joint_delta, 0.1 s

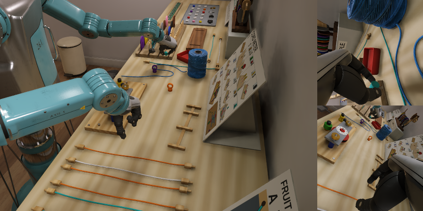R joints -4 81 1 119 96 -53 -30, 390 -340 152, 0 0 -100, 62 79 0, 25, tips 15 19 124, 15 75 125, 7 43 74. L joints 50 18 -39 69 -6 -77 22, 633 306 65, -3 54 -84, -100 -7 0, 6, tips 15 -31 124, 16 -60 125, 7 -44 68. Torso joints 325. Base. Camera 376 -909 643, 14 79 -59, 98 -18 -1

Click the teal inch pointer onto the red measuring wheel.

R500500500500500500500499t500500500i500499500m500500500 L503486507527509471500494t501496499i500503499m500500500 B500500500
